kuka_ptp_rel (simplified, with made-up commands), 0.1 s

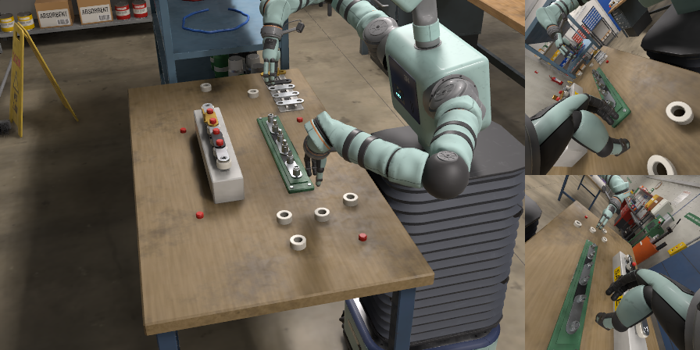R joints 72 101 -49 123 -77 66 139, 424 -252 171, 0 0 -100, 47 88 0, 31, tips 13 18 104, 20 61 105, 5 61 105. L joints 66 81 -50 123 130 -69 -16, 413 175 87, 0 0 -100, -5 100 0, 35, tips 13 -16 104, 20 -63 105, 6 -63 106. Torso joints 191. Base. Camera 771 1465 936, -15 -83 -53, -98 20 -4

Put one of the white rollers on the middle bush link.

R: PTP_REL {A1 -2.39, A2 2.10, A3 -0.84, A4 -1.61, A5 3.13, A6 -1.02, A7 -5.42}
R: GRIP(31.0)
L: PTP_REL {A1 -2.30, A2 1.20, A3 0.57, A4 2.58, A5 0.57, A6 0.32, A7 -3.30}
L: GRIP(41.0)
L: SET_thumb({thumb_x -0.1, thumb_y -2.0, thumb_z 0.0})
L: SET_index({index_x 0.0, index_y 2.5, index_z 0.0})
L: SET_middle({middle_x 0.0, middle_y 2.8, middle_z 0.0})
